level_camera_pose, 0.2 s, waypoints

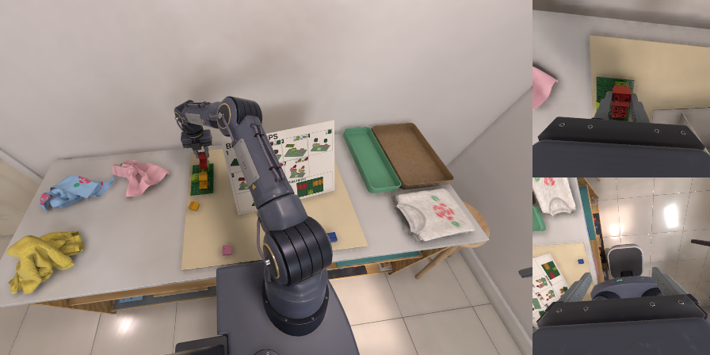R 397 346 13, 0 100 0, 14 0 -99, 110. L -275 736 632, 0 100 0, 99 0 13, 31. Base. Head 82 55. Camera 832, 0 82 57, 100 0 0
R599587253500600500514500401110 L431684408500600500599500513031 B500500500 E500500

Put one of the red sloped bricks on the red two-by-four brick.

L431684408499600500599501513045
